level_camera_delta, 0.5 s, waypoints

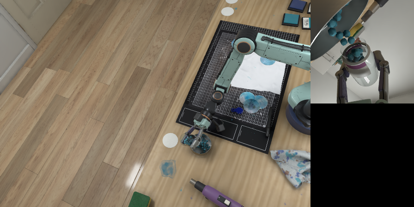R -25 878 304, -59 15 -79, 63 -52 -57, 42. Camera 956, -15 87 47, 99 17 0

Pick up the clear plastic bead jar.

R508480499497494522490
